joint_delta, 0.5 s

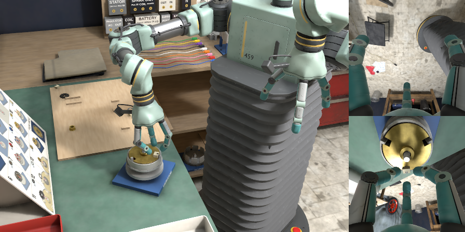R joints 81 25 -79 89 -125 109 34, 520 -68 904, -8 18 -98, -99 10 10, 29, tips 0 -22 147, 20 11 146, -20 11 146. L joints 128 53 -99 111 -106 127 -76, 401 273 1133, 0 0 -100, 0 -100 0, 142, tips 0 82 147, 71 -41 147, -71 -41 147. Torso joints 329. Base. Camera 1159 589 1601, -62 -57 -54, -68 73 2

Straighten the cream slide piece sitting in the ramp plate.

R440515555478556453470499i500500500m500500500
